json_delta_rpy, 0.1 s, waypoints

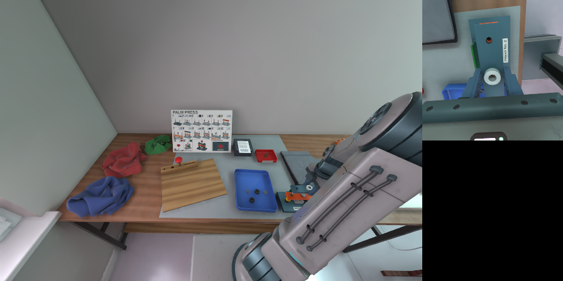R 343 -302 951, 0 0 -100, -100 1 0, 36. Base. Head 0 42. Camera 7 150 1554, 74 0 -67, 0 -100 0

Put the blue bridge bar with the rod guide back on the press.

{"arm": {"position": {"x": 0.0, "y": -0.9, "z": -1.1}, "rotation": {"roll": -0.4, "pitch": 0.1, "yaw": 0.1}, "grip": 0.00}, "base": {"forward": 0.0, "left": -0.1, "turn_left": 0.0}, "head": {"pan": 0.2, "tilt": 0.0}}
